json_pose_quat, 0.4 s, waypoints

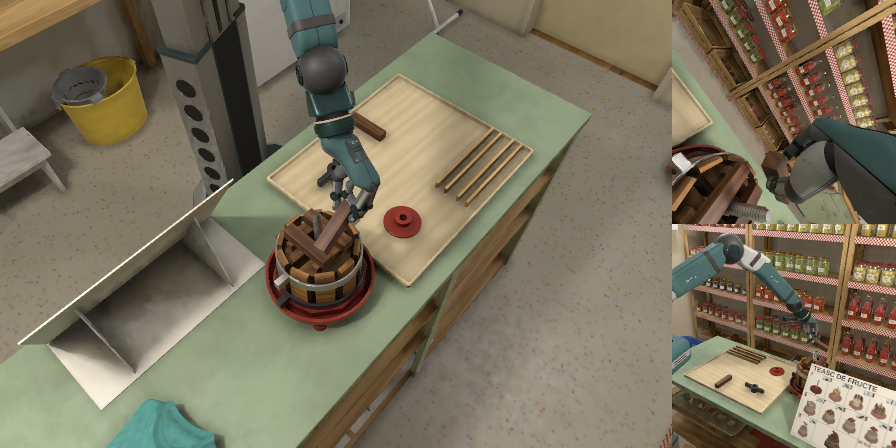R 530 -509 269, -14 -35 -93, 94 -35 -1, 10, tips 16 29 124, 16 64 125, 7 45 63. Base. Camera 720 -993 992, -22 52 -83, 92 39 0
{"arm": {"position": [0.530, -0.509, 0.269], "rotation": [0.105, 0.806, 0.561, -0.157], "gripper": 0.010, "thumb": [0.016, 0.029, 0.124], "index": [0.016, 0.064, 0.125], "middle": [0.007, 0.045, 0.063]}, "base": [0.000, 0.000, 0.000]}

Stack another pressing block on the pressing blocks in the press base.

{"arm": {"position": [0.526, -0.507, 0.258], "rotation": [0.108, 0.805, 0.562, -0.158], "gripper": 0.000, "thumb": [0.016, 0.040, 0.121], "index": [0.018, 0.052, 0.122]}}
